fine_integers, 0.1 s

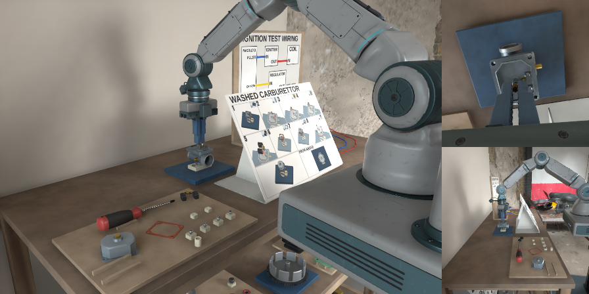R 654 66 111, 0 0 -100, 6 -100 0, 6. Base. Camera -223 633 407, 77 -57 -30, -60 -80 0
65430,6605,11057,31396,902,31,590,0,0,0

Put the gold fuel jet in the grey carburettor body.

65405,6679,11020,30493,-7520,29,21,-7,3,-2
